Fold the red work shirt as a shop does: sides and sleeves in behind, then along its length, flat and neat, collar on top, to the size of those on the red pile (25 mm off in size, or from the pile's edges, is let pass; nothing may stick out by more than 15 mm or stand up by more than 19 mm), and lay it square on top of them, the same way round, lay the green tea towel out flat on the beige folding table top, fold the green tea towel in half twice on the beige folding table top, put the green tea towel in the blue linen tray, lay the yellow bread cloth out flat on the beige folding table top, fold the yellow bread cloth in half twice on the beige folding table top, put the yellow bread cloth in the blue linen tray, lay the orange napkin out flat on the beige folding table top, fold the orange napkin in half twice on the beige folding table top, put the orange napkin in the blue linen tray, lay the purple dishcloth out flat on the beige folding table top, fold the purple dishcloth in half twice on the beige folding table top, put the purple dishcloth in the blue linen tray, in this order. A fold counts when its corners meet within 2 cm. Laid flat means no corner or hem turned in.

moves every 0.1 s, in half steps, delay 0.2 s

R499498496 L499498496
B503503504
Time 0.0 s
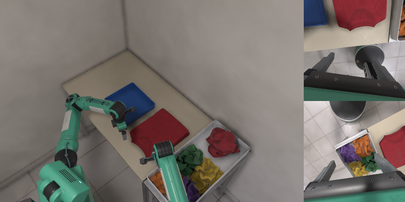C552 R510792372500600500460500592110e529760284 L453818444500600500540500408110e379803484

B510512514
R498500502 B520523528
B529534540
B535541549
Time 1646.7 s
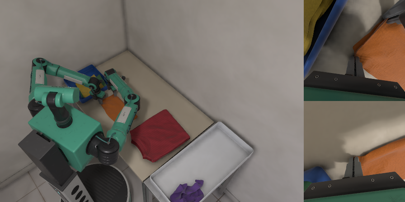C552 R424883566505599491547490412002e466811490 L399883545509599495590489458002e307796557

R502482500515500506500 L500484498508502515500
R500476500511498507500 L498478498508506511500
R500472500505496503500 L496474499503508506500
R496470503 L496472501500510502500
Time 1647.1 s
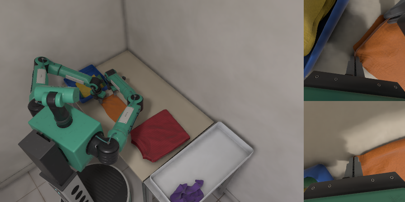C552 R424880566501600500547499412002e474810488 L399880546501600499590499457002e312794559

R496472503500496500500 L496474501500512500500
R498474500500496500500 L498476500500510500500
R500478500500496500500 L498478500500508500500
R502484500 L498484498
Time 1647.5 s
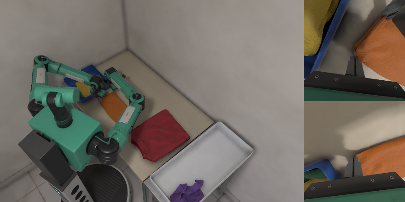C552 R423875567500600500550500413002e474807489 L398875546500600500587500450002e310791558

R500488498 L498490498500504502500
L500494498
hold
hold
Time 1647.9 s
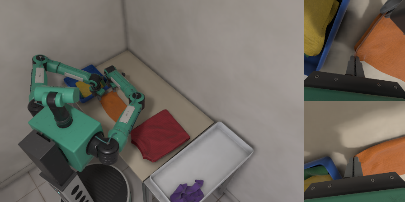C552 R423872567500600500551500414002e474806489 L397872546499600500585500447002e310790558

hold
R500494498500498500500 L500494498500502500500
R500488500 L498490498500504500500
R498478502502496500500 L496480501500510500500
R496468503502496500500 L496472501500514500500
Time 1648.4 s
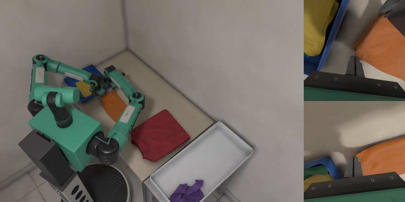C552 R423872567500600500551500414002e474805489 L397872546499600500585500447002e310790558

R494462503500494500500 L496464501500514500500
R494460503500494500500 L496464501500514500500
R496462503500492500500 L496464503500514500500
R496464503500492500500 L496466503500514500500
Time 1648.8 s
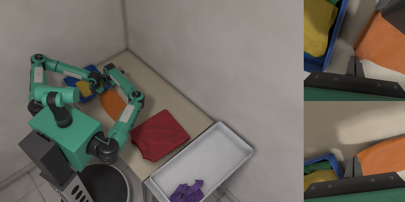C552 R422865568500600500555500416002e473801490 L396866547500600500579500439002e307787558

R498474502 L498476500500510502500e500484500
R498482500500498500500 L498486500502506502500
L500492498
R502496498
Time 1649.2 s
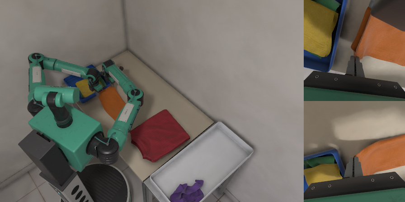C552 R421859569500600500558500419002e472799491 L396861548500600500574500433002e306785557

hold
hold
R503496494502498500500 L503496495
R507494491 L505494491500502500500
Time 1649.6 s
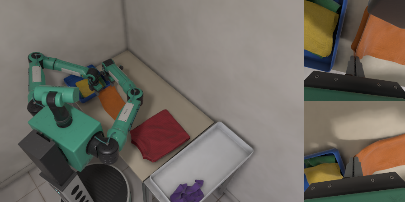C552 R421858570500600500558500419002e471798491 L396860548500600501573501432002e306784557

R512488484 L510490486500504500500
R515482478500498500500 L516486482500506500500
R521478473 L519482477500508500500
R524478470500498500500 L521480475500508500500
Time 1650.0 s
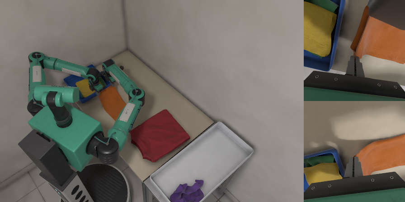C552 R423857568500600501559501419002e474797490 L397859547500600501572501431002e307784557

R524478470500496500500 L523480473500508500500
R524480468 L522482471500508500500
R526484468500496500500 L522484471500508500500
R526486468 L524484470500508500500
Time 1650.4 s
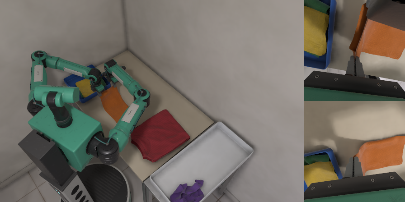C552 R427853562500600501561501421002e482795487 L402855542500600501568500427002e311782559

R526486466500496500500 L524486470500508500500
R528488466 L524490470500508500500e535490505
R528492466498496500500 L524494468500508500500
R528496466 L526496466500510500500
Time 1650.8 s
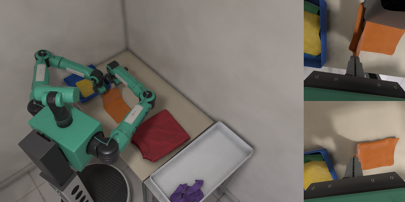C552 R433850555500600501563501422002e492794482 L407852536500600501563500423002e319780560

R526500466500496500500 L526500466498510500500
R528502466 L526504468500510500500
R526506466500496500500 L526508466500512500500
R524508466 L526510466500512500500
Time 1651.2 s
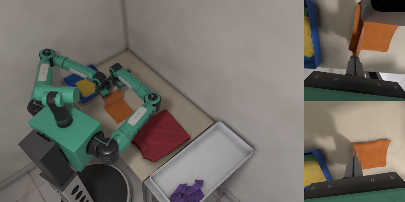C552 R439850548500600501565501424002e500794477 L412853529500600500558500419002e327780561

R522510469 L524510470500510500500
R521508473500498500500 L521508475500508500500
R513506480 L513506480500506500500
R508502487 L506504487500504500500
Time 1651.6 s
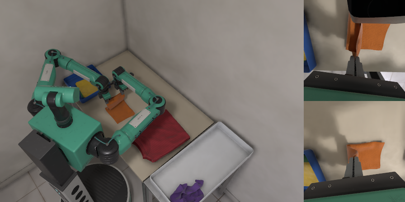C552 R443852543500600501566501425002e504795474 L417855524500600500552500415002e333781562

hold
hold
L500498498
hold
R502498498
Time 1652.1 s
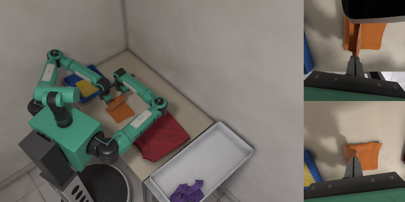C552 R445853541500600501567501425002e507795471 L418856522500600500550500414002e336782562

R503498495 L503498495
R505498491 L505496493500502500500
R510496486 L508496487500504500500
R514494482 L512494482500506500500
R517496477 L515496478500506500500
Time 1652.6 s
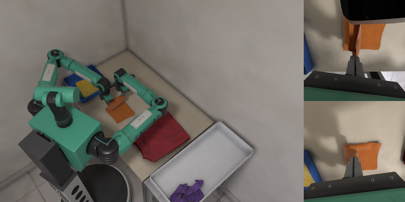C552 R446853540500600501566500425002e508795470 L419855521500600500549500413002e338782562

R519500475 L517500477500506500500e530496498
R519506475500498500500 L519504477500508500500
R517510477 L517508477500508500500
R515514478 L517512477500506500500
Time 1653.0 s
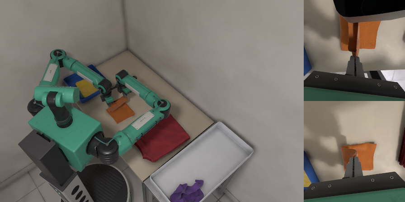C552 R449853536500600501567501425002e511795467 L422855518500600500546500411002e342781561

R515516478 L517516477500506500500
R515518478500498500500 L517516477500506500500
R515520478 L515518480500506500500
R513520478 L513520480500506500500
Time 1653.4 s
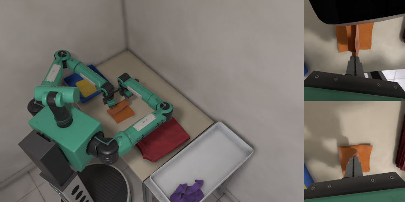C552 R452856532500600501567501426002e515797464 L426858513500600500541500409002e348783561

R513520480 L512520482500506500500
R512522482 L512522482502506500500
R512524484 L510522485502506500500
R512526484 L510524485500508500500
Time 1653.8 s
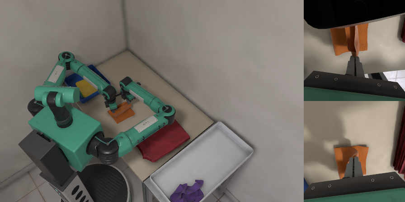C552 R455861528500600501568501426002e518799460 L429863510499600500537500407002e354786560

R512526484 L510524485
R510522486 L508522487500506498500
R507518489 L507518489
R503512492 L505512491500504500500
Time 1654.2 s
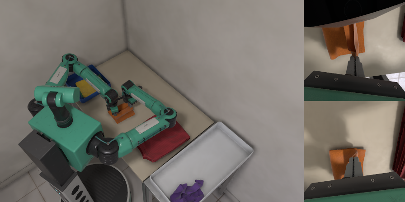C552 R458866525500600501568501427002e520802457 L431868507499600500533501406002e359789559

R501508494 L501508494
L500502498
R500500498
hold
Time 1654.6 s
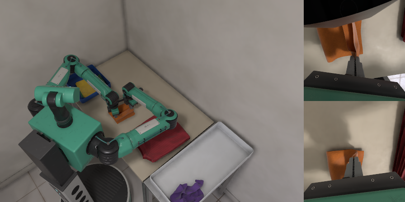C552 R459869524500600501568501427002e521804455 L432871506500600500531500405002e361791559

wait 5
R496494503 L498496500
R493490505 L494490503500498500500
R489482510 L489482510500496500500
R486474514 L484474516500494500500
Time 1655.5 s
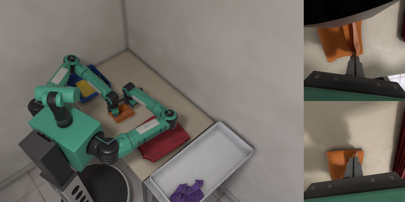C552 R459869524500600501568501426002e521804455 L432870506500600500531500405002e361791559

R483466521 L481466521500494500500
R479462523 L477464523500492500500
R475462526 L475464524500490500500
R475466526 L475468526500490500500
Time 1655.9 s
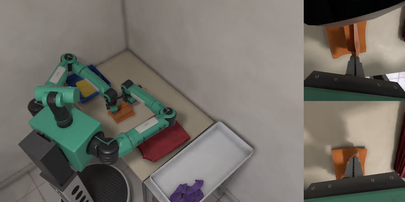C552 R457864527500600501568501426002e519802458 L430866509500600500535500406002e356788560

R474468528 L475470528500490500500e460478503
R476470530500502500500 L474472528500490500500
R472474532 L472474528500488500500
R470476532500504500500 L472476530500488500500
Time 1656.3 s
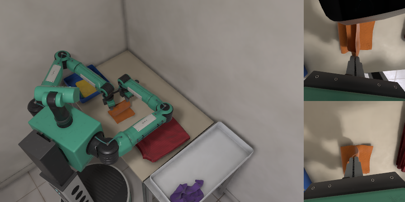C552 R451857533500600501568501426002e514798464 L425859515500600500541500409002e347784561

R470480532 L470482532500488502500
R470482534502504500500 L470484532500488502500
R468486535 L470488532500488500500
R468490535500502500500 L470492532500490500500
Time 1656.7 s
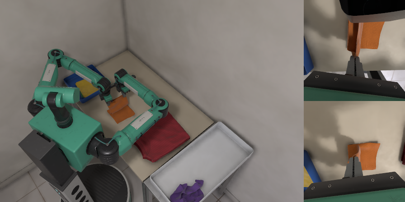C552 R445852541500600500566500425002e506796472 L418854523500600500550500413002e335781561

R468494535500504500500 L470496532502490500500
R470498534 L470498532502488500500
R474500532502502500500 L472498530500490500500
R477500527502502500500 L477498525500492500500e469496496
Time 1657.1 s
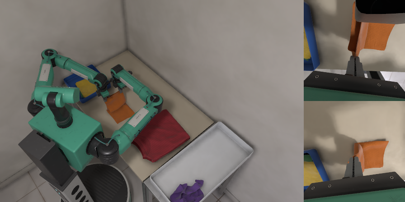C552 R439851548500600500564500423002e500795477 L412853529500600500556500417002e327781561

R484498518 L486500516500494502500
R491498507 L493500509
R496500501 L496500503500498500500
hold
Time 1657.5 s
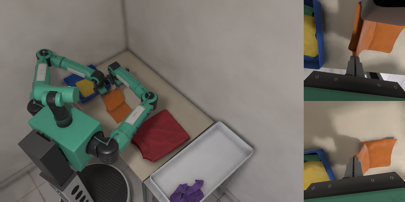C552 R434851554500600501563500423002e493794482 L407853535500600500561500421002e320780560

hold
hold
R502498498
hold
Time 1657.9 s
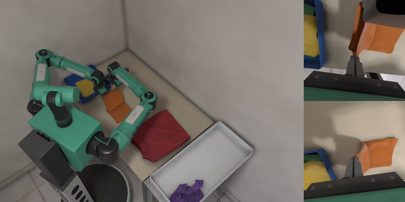C552 R433851555500600501563500423002e492795482 L407853536500600500561500421002e319780560

R504498497
hold
R503498495500502500500
hold
R502498498500500500500
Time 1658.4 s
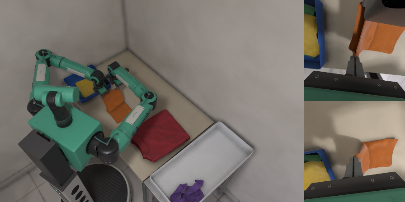C552 R434851555500600501563501423002e492795482 L407853536500600500561500421002e319780560

R500498498
R498496498 L498498498
R496496503 L496498503500498502500
R491494509500502500500 L491496507
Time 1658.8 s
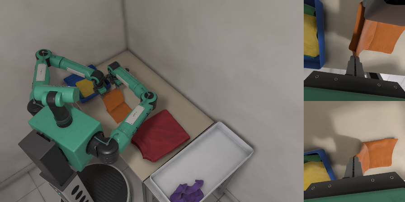C552 R434851555500600501563500422002e492795482 L407853536500600500561500421002e319780560

R486494516 L484494514500496500500
R480494519500502500500 L481496521500494500500
R479496521 L479498525500494500500
R479500523502504500500 L479500525500494500500
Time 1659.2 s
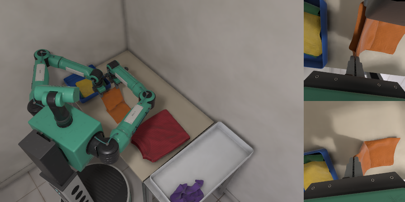C552 R431850558500600500562500422002e488794484 L404852539500600500564500423002e315780559

R481504523 L481500521500494500500
R484504516 L484502516
R489502512 L487502512502498500500
R495500505 L493500505502498500500
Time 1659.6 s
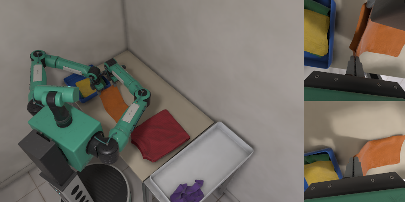C552 R427851563500600500561500420002e482794487 L400853544500600500566500425002e310781558

R498498500 L498498500
R500498498500502500500
hold
hold
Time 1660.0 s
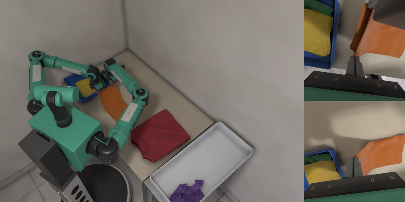C552 R426851564500600501561500420002e480795488 L399853545500600500567500426002e308781558

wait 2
R503496494 L503498494
R507496491 L507498489
R514496484500498500500 L512496484500502500500
R519496477 L517496477500504500500
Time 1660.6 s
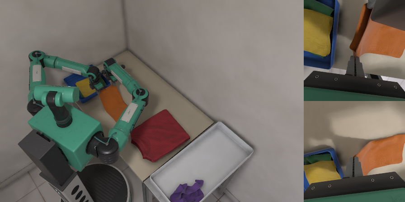C552 R426851564500600500560500420002e480795488 L399853545500600500567500426002e309781558

R524494470500496500500 L521496473500504502500
R526494466 L524494468500504502500
R528494466500496500500 L526494468500506500500e535492507
R526496466 L524496468500506500500
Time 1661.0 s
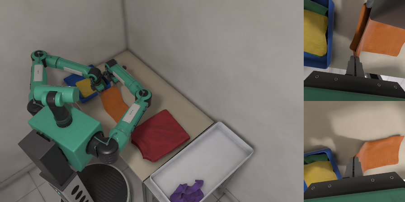C552 R429851560500600500561500421002e485794486 L402853541500600500565501424002e313781559

R526498466500496500500 L524496468500506500500
R526500468 L524500466500506500500
R526502468500496500500 L526502466500506500500
R526506468 L526506466500508500500
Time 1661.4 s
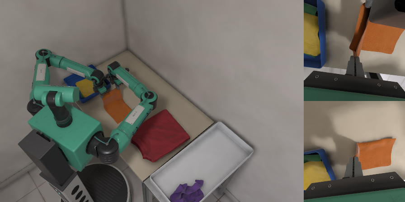C552 R435850554500600501563500423002e493794481 L407852535499600500562501421002e320780560

R526508468500496500500 L524510468500510500500
R526510468 L524512470500510500500
R524514468500498500500 L522514471500510500500
R522516469500498500500 L522516471500510500500
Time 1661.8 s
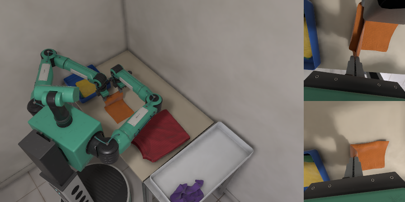C552 R441852547500600501565500424002e502795475 L413854528499600501556501417002e330781561

R522518471500496500500 L522518471500510500500
R523520473 L521520473500510500500e534508501
R521524475 L521524475500510500500
R521524475 L521526475500510500500
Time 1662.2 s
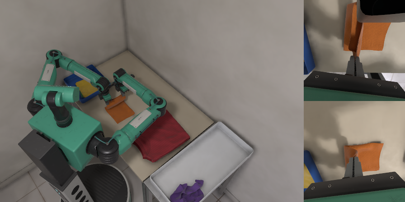C552 R445855542500600501567501425002e507797472 L417857523499600501551501414002e336783562

R519524475500498500500 L519526475500510500500
R519526477 L517524476500510498500
R515524478500498500500 L515524478500508500500
R514520482 L512520482500508500500
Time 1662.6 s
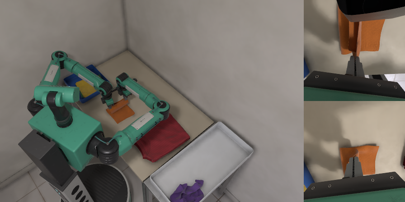C552 R449861537500600501567500426002e511800467 L422863519499600500545501411002e343786562

R508512487 L508514487
R505506491 L505508491
R501502496 L501502494500502500500
L499500496
